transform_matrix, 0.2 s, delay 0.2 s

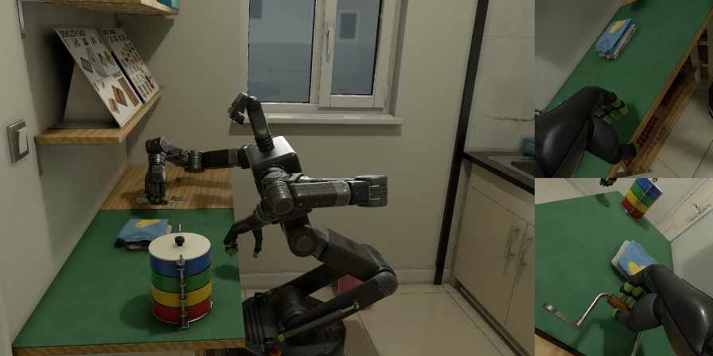R 509 -11 63, 0 11 -99, -3 99 11, 12, tips 16 33 125, 22 61 125, 4 60 126, -13 57 122, -28 57 109. L 228 434 65, 1 -1 -100, -87 50 -1, 50, tips 15 -15 125, 21 -79 126, 4 -80 125, -13 -79 122, -27 -82 109. Base. Camera 353 1663 700, -14 -94 -31, -99 14 3
right matrix: -1.000 -0.030 0.000 0.509 -0.030 0.993 0.110 -0.011 -0.004 0.110 -0.994 0.063; gripper: 0.012; thumb: 0.016 0.033 0.125; index: 0.022 0.061 0.125; middle: 0.004 0.060 0.126; ring: -0.013 0.057 0.122; little: -0.028 0.057 0.109
left matrix: -0.497 -0.868 0.006 0.228 -0.868 0.497 -0.007 0.434 0.003 -0.008 -1.000 0.065; gripper: 0.050; thumb: 0.015 -0.015 0.125; index: 0.021 -0.079 0.126; middle: 0.004 -0.080 0.125; ring: -0.013 -0.079 0.122; little: -0.027 -0.082 0.109
base: 0.000 0.000 0.000

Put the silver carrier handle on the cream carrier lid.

right matrix: -0.999 0.044 0.010 0.494 0.045 0.978 0.204 -0.011 -0.001 0.205 -0.979 0.076; gripper: 0.000; thumb: 0.015 0.056 0.116; index: 0.021 0.050 0.121; middle: 0.004 0.053 0.123; ring: -0.012 0.054 0.120; little: -0.027 0.058 0.109
left matrix: -0.497 -0.868 0.006 0.228 -0.868 0.497 -0.004 0.435 0.001 -0.007 -1.000 0.065; middle: 0.004 -0.079 0.125; ring: -0.013 -0.080 0.122; little: -0.027 -0.081 0.109
